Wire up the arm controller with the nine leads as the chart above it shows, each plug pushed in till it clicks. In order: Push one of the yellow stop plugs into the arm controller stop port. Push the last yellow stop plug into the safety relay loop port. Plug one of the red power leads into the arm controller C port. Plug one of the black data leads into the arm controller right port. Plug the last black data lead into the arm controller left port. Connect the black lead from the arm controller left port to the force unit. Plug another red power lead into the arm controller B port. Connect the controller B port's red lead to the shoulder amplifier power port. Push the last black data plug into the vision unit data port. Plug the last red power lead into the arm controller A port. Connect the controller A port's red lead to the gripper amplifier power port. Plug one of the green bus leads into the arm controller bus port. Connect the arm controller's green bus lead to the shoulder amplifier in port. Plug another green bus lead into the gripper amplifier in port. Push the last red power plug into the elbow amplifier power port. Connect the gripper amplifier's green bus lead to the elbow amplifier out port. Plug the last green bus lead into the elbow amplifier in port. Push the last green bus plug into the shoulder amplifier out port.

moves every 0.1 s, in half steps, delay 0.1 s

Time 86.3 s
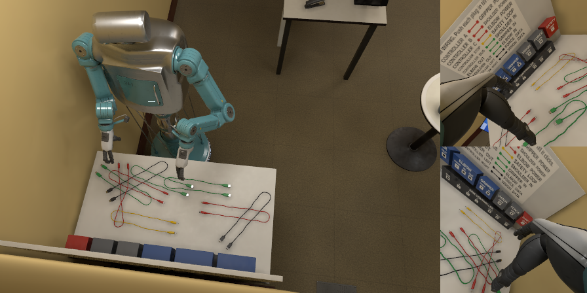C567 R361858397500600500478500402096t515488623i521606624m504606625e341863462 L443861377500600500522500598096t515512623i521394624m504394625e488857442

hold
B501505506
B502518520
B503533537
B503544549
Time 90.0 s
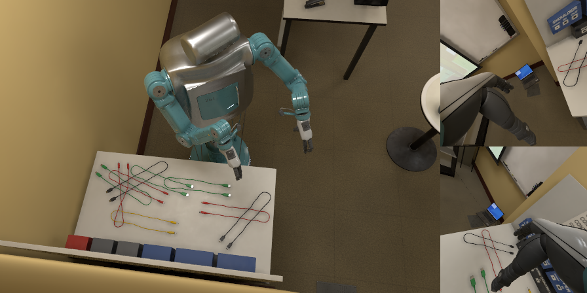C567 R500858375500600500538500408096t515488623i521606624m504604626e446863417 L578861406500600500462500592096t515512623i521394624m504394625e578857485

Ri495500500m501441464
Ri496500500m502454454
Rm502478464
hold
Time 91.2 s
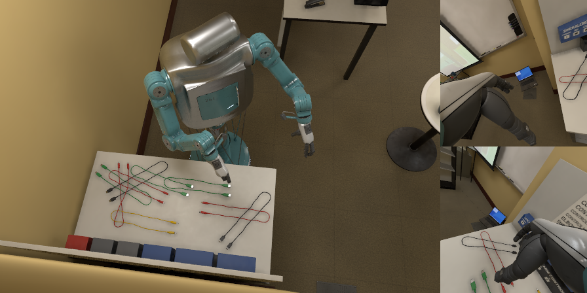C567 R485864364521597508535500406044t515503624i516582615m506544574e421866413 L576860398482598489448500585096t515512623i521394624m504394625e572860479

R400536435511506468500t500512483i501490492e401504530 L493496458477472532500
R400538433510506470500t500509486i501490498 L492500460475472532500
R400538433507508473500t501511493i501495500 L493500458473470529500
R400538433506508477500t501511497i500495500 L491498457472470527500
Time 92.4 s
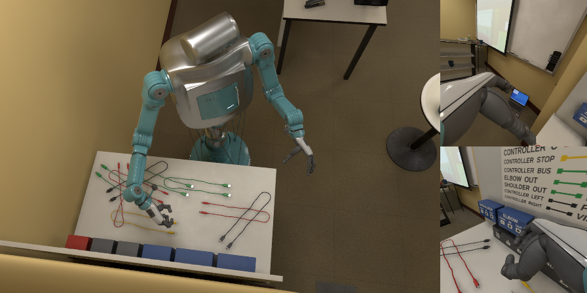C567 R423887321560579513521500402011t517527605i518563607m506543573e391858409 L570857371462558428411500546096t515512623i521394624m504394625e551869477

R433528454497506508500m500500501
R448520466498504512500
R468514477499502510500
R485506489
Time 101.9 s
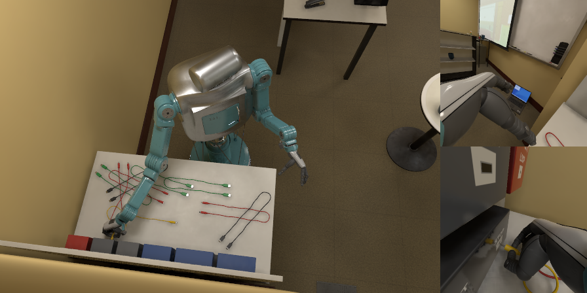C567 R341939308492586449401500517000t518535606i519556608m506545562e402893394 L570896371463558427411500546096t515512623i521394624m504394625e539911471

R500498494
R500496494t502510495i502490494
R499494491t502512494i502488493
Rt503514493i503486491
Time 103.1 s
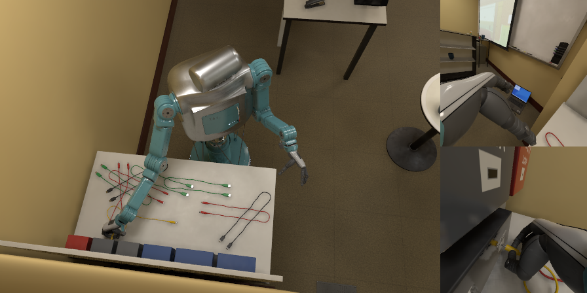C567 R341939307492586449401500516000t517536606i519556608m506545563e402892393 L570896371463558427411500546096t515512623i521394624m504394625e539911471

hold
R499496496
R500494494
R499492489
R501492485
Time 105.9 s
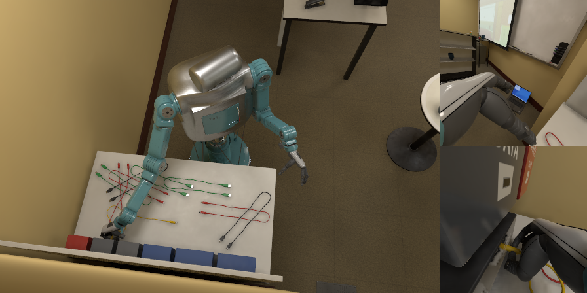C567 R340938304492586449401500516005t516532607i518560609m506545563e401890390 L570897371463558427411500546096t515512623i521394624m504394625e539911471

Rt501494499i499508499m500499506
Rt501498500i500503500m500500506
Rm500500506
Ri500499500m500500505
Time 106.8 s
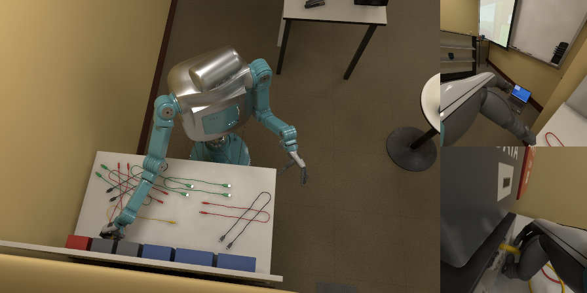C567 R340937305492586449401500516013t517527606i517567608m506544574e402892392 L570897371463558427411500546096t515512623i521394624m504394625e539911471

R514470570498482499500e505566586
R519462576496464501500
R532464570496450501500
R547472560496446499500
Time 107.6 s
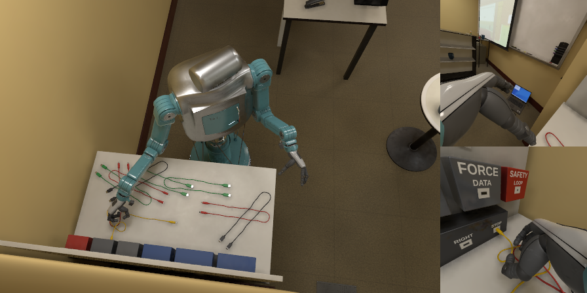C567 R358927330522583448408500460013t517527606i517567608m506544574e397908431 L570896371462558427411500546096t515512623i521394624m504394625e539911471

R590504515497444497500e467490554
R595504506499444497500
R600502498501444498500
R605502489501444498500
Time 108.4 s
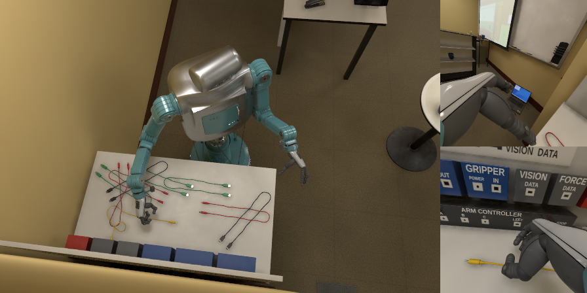C567 R401929330553582480465500406013t517527606i517567608m506544574e386903433 L570897371463558427411500546096t515512623i521394624m504394625e539911471

R556544483500470500500
R535542491500484500500
R516526497500492500500
hold
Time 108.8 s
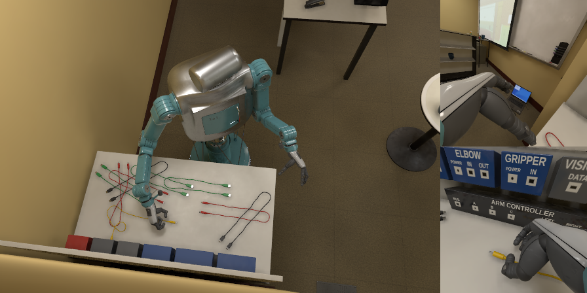C567 R411937328555583491484500401013t517527606i517567608m506544574e387903428 L570897371463558427411500546096t515512623i521394624m504394625e539911471

hold
hold
hold
R518510496500502500500
R535518495
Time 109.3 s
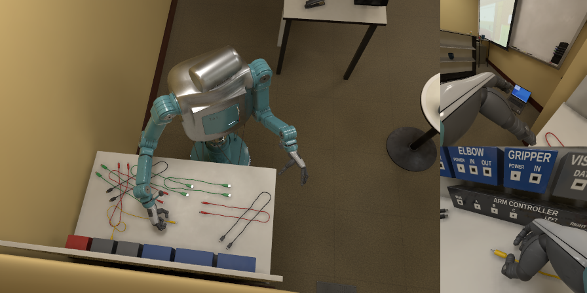C567 R412938328555583491484500401013t517527606i517567608m506544574e388903428 L570896371462558427411500546096t515512623i521394624m504394625e539911471

R531528496500502500500
R518532497500502500500
R507530498
R503522499
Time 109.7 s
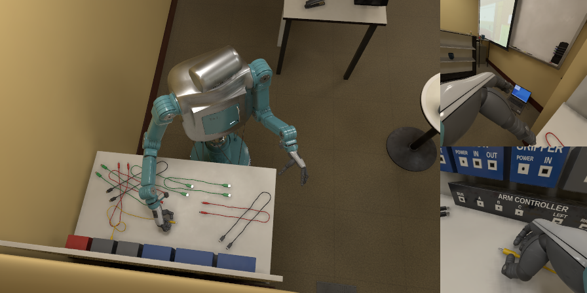C567 R417944327555583491483500402013t517527606i517567608m506544574e392905428 L570897371463558427411500546096t515512623i521394624m504394625e539911471

R500512500
R499506502
hold
hold
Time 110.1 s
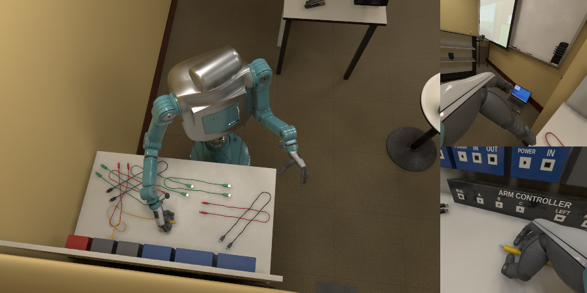C567 R417945327555583490483500402013t518527606i517567608m506544574e392905428 L570896371462558427411500546096t515512623i521394624m504394625e539911471

hold
Ri500499500
Rt500503500i500497500
Rt500505500i500495500
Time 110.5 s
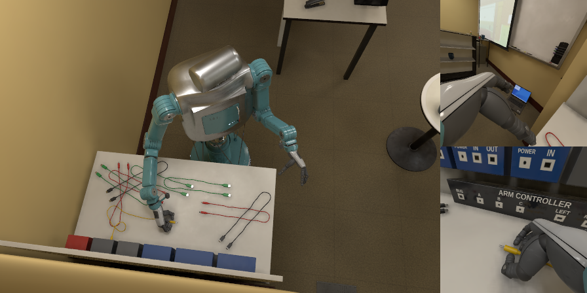C567 R417945327555583490483500402013t518527606i518567608m506544574e392905428 L570897371462558427411500546096t515512623i521394624m504394625e539911471

hold
Ri501495500
Ri501495500
hold
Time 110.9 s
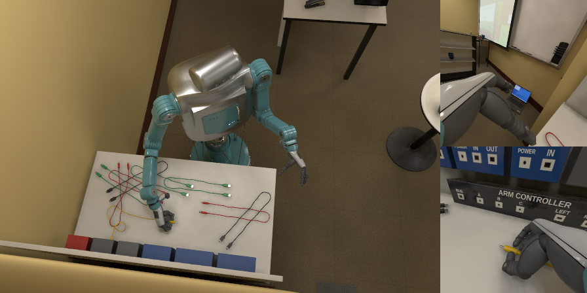C567 R417945327555583490483500402006t518532606i518562607m506544574e392905428 L570897371462558427411500546096t515512623i521394624m504394625e539911471

Rt499502500i500495500
Rt499503500i500496500
Ri500496500
Rt500503498i501497498
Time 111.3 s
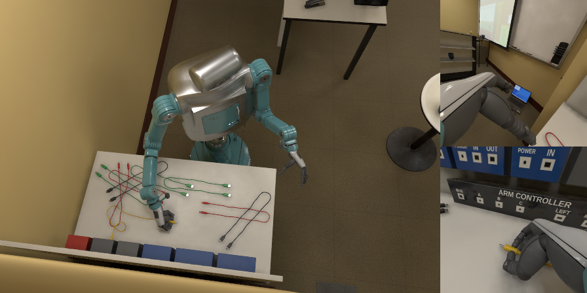C567 R417945327555583490483500402002t518533606i518557608m506544574e392905428 L570896371462558427411500546096t515512623i521394624m504394625e539911471

Rt501510495i502491494m500500497
Rt502517490i504485489
R500498500t502517490i503484490m500500497
R500474500500502500500t502518490i504483490m500500497
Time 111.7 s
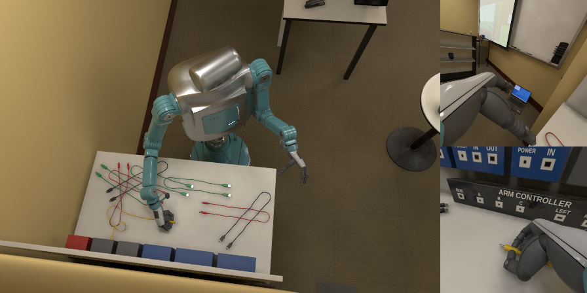C567 R417946327555583490483500402000t518535605i519556607m507544571e392905428 L570897371462558427411500546096t515512623i521394624m504394625e539911471

R492446499500506500500t501516492i503484491m500500497
R468426506501518503500t501512494i502488493m500500497
R442418510501532503500t501508496i502492495m500500497
R422420512501540503500t501509495i501491494m500500497
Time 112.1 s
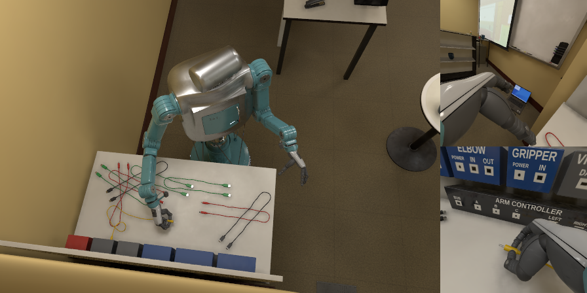C567 R413934327553584485473500404000t518535606i521556608m507544568e390905430 L570896371462558427411500546096t515512623i521394624m504394625e539911471

R409428514501544503500t501511494i499489493m500500497
R400436515501546503500t502513493i501487492m500500497
R398444514501548503500t502515491i501486490m500500497
R394450513503548503500t503517490i498485489m500501498
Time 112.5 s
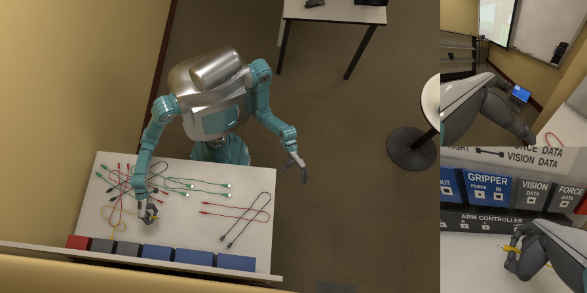C567 R393919330544585470443500418000t517535606i522555608m507544564e388904433 L570896371462558427411500546096t515512623i521394624m504394625e539911471

R391456512503550503500t503519488i502483487
R389462509503552503500t503518489
R388466507503552503500t503520488i503482487
R385472504503550503500
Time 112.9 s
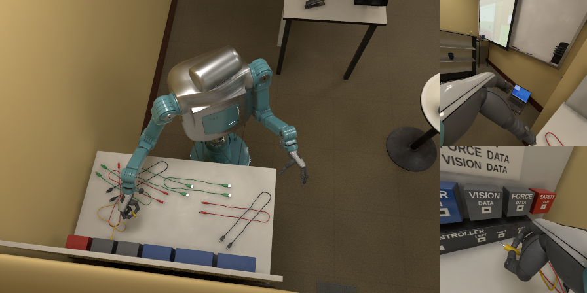C567 R369909331529586458417500444000t518535606i519556608m507545563e387903429 L570896371462558427411500546096t515512623i521394624m504394625e539911471

R384480501503550503500
R386486495504550501500
R384492487504548501500
R386500475504546501500
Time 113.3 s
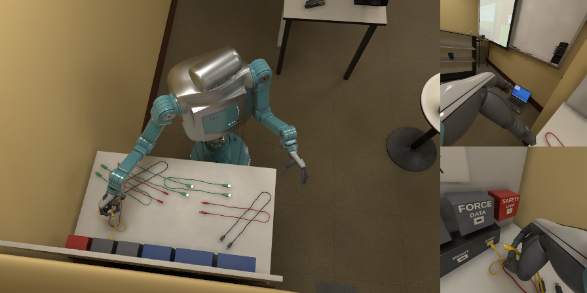C567 R344905331512587452403501477000t518536606i519556608m507545563e383898419 L570896371463558427411500546096t515512623i521394624m504394625e539911471

R394506463504544501500
R418508447503538503500
R445506437503530503500
R469504441501518503500
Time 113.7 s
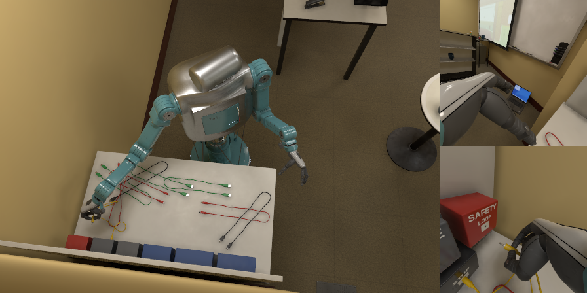C567 R323906322497588453400500507000t518536606i519556608m507545563e381888403 L570896371463558427411500546096t515512623i521394624m504394625e539911471

R486500455501508503500
R496500475
hold
R501502498500500500500t503515492i503484490m500500499
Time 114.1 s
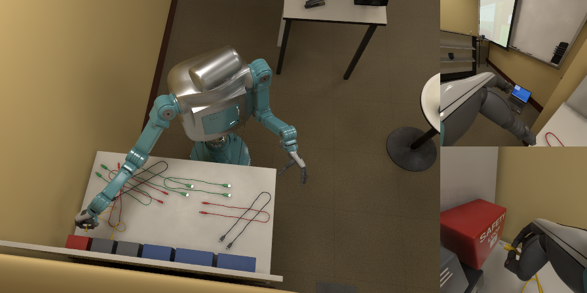C567 R320906314494589454401500513000t518536606i519556608m507545563e381883397 L570897371463558427411500546096t515512623i521394624m504394625e539911471

Rt502511495i502488493
Rt502509496i502490494
hold
hold
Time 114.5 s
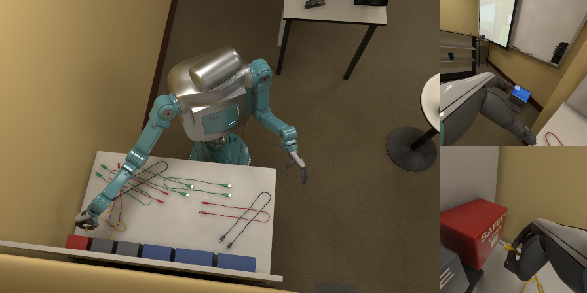C567 R320907314494589454401500513000t518535606i520556609m507545562e381883396 L570897371462558427411500546096t515512623i521394624m504394625e539911471

hold
hold
hold
R497504497498506499500
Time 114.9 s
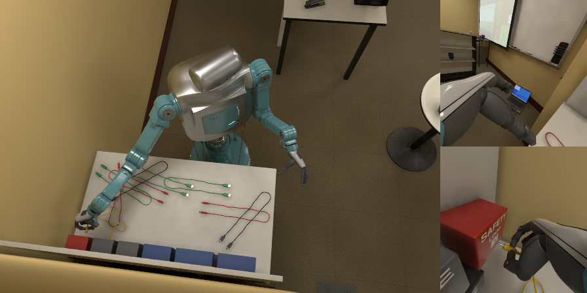C567 R320907314494589454401500513001t518535607i522555609m507545562e381883396 L570896371463558427411500546096t515512623i521394624m504394625e539911471

R494508494498512499500
R494506492
R497502491
R498500493
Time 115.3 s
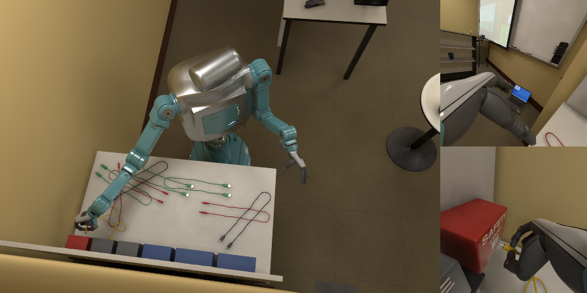C567 R319908313492588454402500518001t518535607i522555609m507545562e382881394 L570897371463558427411500546096t515512623i521394624m504394625e539911471

R499498496
R499498496
R499498496t503510495i499490493m500500501
R501494496
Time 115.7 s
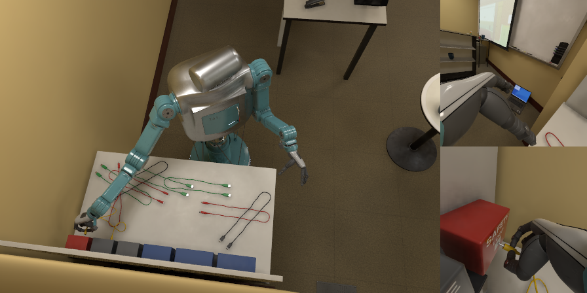C567 R319908311492588454402500518001t518535607i522555609m507545562e382880393 L570897371463558427411500546096t515512623i521394624m504394625e539911471

R501492496
R504492495t503512494i495486490
Rt504514492i495485488
Rt505516491i497483487
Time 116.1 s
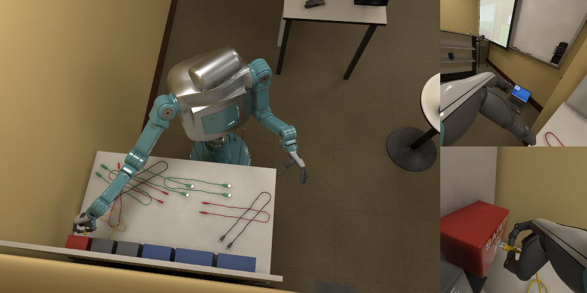C567 R319907311491588454402500518000t518535607i523555609m507545563e382879393 L570896371463558427411500546096t515512623i521394624m504394625e539911471

Rt505515492i501486490
Rt505516491
Rt504519489i504485489
R501500498t504521488i504483488
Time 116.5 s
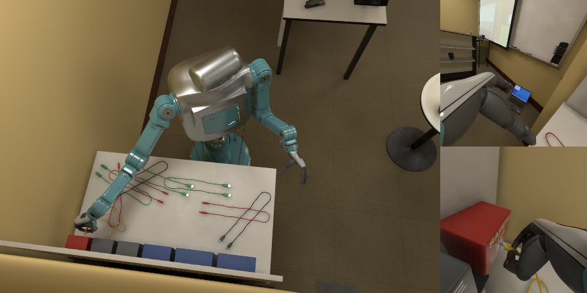C567 R319906311492588454402500518000t519535607i519555608m507545563e382880393 L570896371463558427411500546096t515512623i521394624m504394625e539911471

R501498498
R498496499t504520488
R496496501i504483487
R494498500
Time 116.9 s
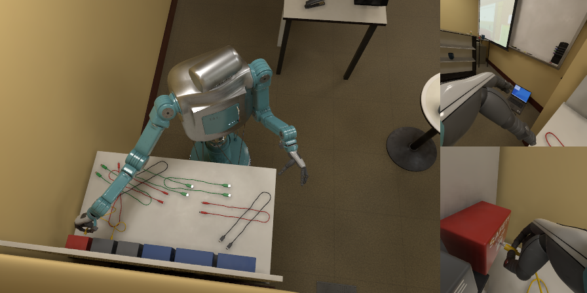C567 R320906311492588454402500518000t519535607i519555608m507545563e382880393 L570896371462558427411500546096t515512623i521394624m504394625e539911471

R494500500
R496502499
R498502499
hold
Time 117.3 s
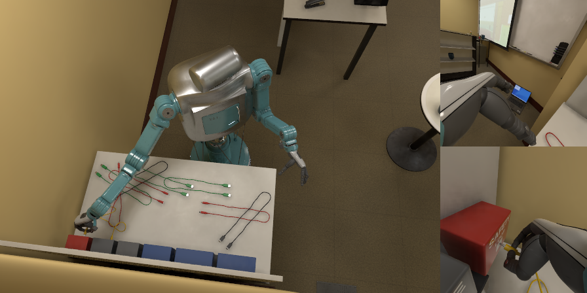C567 R319907311492588454402500518000t519535607i519555608m507545563e382880393 L570897371462558427411500546096t515512623i521394624m504394625e539911471

R498498499
hold
hold
R497504503
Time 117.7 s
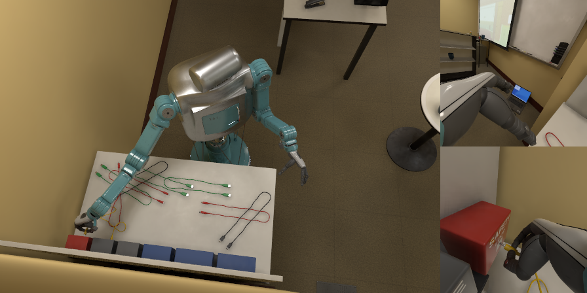C567 R319907311492588454402500518000t519535607i519555608m507545563e382880393 L570897371462558427411500546096t515512623i521394624m504394625e539911471

R496508507
R497506509e492506512
R499502510t502516491i503485489m500500499
R500500506t501511494i502489492
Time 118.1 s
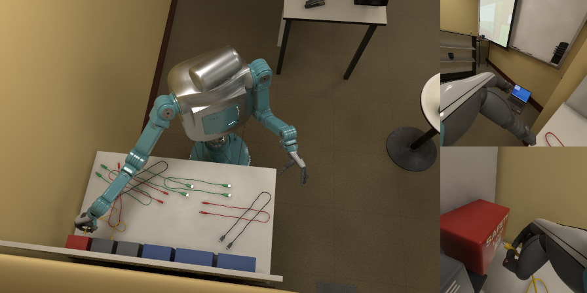C567 R319908312491588454402500518000t521536606i519555608m507545563e381881395 L570897371462558427411500546096t515512623i521394624m504394625e539911471

R501502503t501509496i502491494
hold
Ri500490493
hold
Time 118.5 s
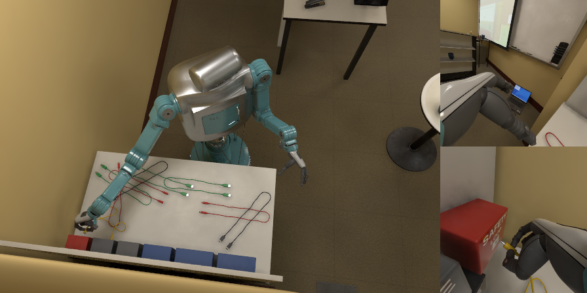C567 R319908313491588454402500518000t521535607i521555609m507545562e381881395 L570896371463558427411500546096t515512623i521394624m504394625e539911471

hold
Ri494490492m500500501
hold
hold
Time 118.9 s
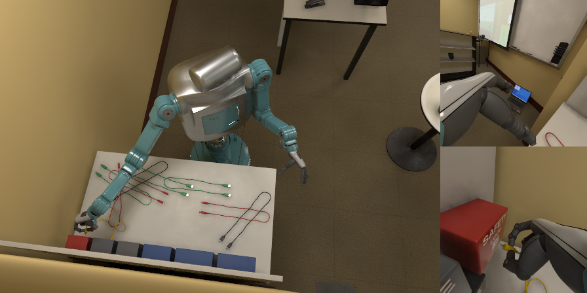C567 R319908313492588454402500518000t519535607i525555608m507545562e381881395 L570896371463558427411500546096t515512623i521394624m504394625e539911471

hold
hold
R496508501500502500500i498490493
R492516499
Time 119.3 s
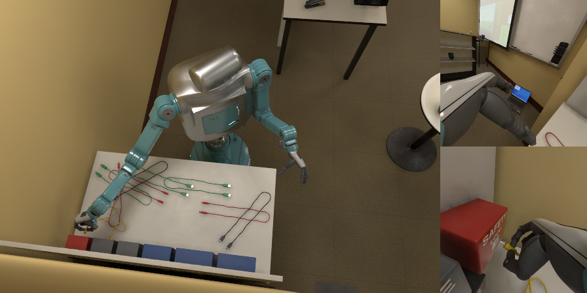C567 R319908313491588454402500518000t520535607i522555608m507545563e381881395 L570897371463558427411500546096t515512623i521394624m504394625e539911471

R492512497
R497504497
R501500498
hold
